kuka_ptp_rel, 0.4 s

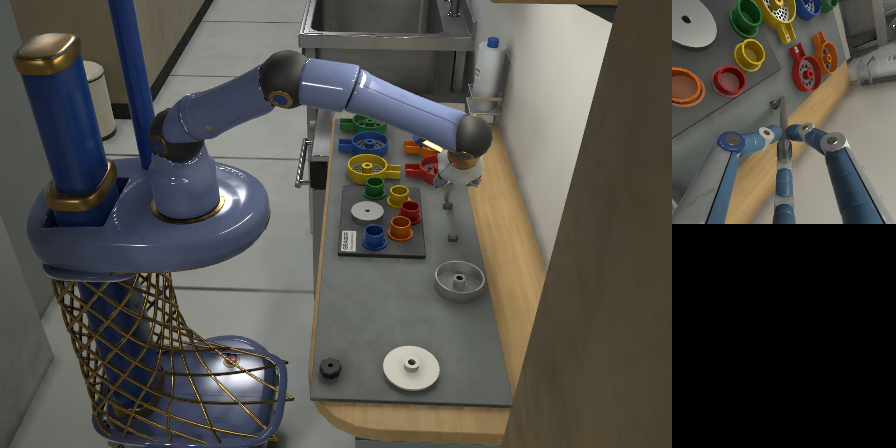R joints 32 51 29 65 20 75 -49, 632 -1 1008, 4 66 -75, 85 37 38, 7, tips 0 -11 146, 10 6 146, -9 6 145. Torso joints 530. Base. Camera 433 -1151 1742, -3 80 -60, 100 4 0

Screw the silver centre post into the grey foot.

PTP_REL {A1 -11.56, A2 -12.85, A3 -4.93, A4 7.37, A5 -9.39, A6 -6.82, A7 12.83}
GRIP(0.0)
